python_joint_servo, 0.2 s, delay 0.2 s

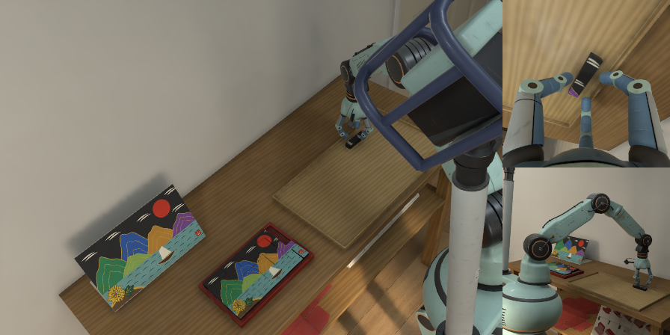R joints 23 45 81 4 47 -24, 525 -236 44, 0 0 -100, 100 -3 0, 47, tips 0 -31 147, 27 16 146, -27 16 147. Torso joints 278. Base. Camera -226 748 1221, 56 -40 -73, -69 -71 -13
arm.servo_j([0.407, 0.788, 1.405, 0.067, 0.826, -0.415])
arm.gripper.move(0.047)
arm.move_thumb(0.000, -0.031, 0.147)
arm.move_index(0.027, 0.016, 0.146)
arm.move_middle(-0.027, 0.016, 0.147)
torso.move(0.278)
base.move(0.000, 0.000, 0.000)

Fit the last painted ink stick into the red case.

arm.servo_j([0.413, 0.815, 1.400, 0.085, 0.801, -0.444])
